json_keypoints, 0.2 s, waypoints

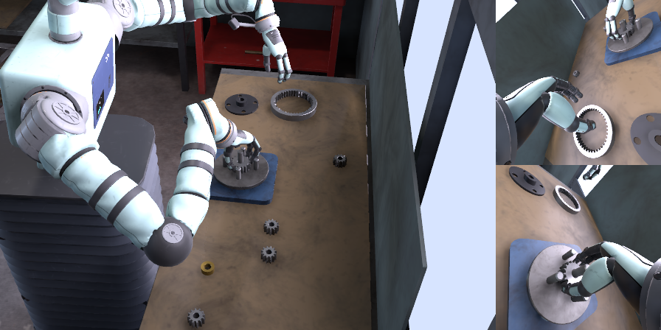R 417 -39 915, 0 0 -100, 81 59 0, 39, tips 13 12 105, 21 63 105, 4 64 105. L 492 232 990, 0 0 -100, -63 78 -1, 47, tips 13 -9 105, 20 -69 105, 5 -69 105. Camera 483 -1050 1822, -4 74 -67, 100 5 0
{"right": {"points": [417.0, -38.8, 1035.3, 393.7, -56.2, 915.2, 441.3, -21.2, 915.4], "thumb": [12.6, 11.9, 104.6], "index": [20.7, 63.5, 105.4], "middle": [4.3, 63.6, 105.3]}, "left": {"points": [491.4, 232.6, 1110.4, 470.8, 258.3, 990.2, 513.1, 205.9, 990.6], "thumb": [12.7, -9.4, 104.6], "index": [19.8, -69.1, 105.3], "middle": [5.2, -69.5, 105.3]}}

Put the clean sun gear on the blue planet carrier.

{"right": {"points": [416.2, -39.3, 1034.9, 390.8, -58.1, 914.8, 442.6, -20.0, 915.1], "thumb": [12.5, 8.8, 104.7], "index": [20.6, 66.4, 105.6], "middle": [4.1, 66.7, 105.7]}, "left": {"points": [491.4, 232.4, 1110.4, 470.6, 258.3, 990.2, 513.1, 205.8, 990.6], "thumb": [12.4, -8.6, 104.6], "index": [19.8, -69.6, 104.5], "middle": [5.3, -69.3, 105.3]}}
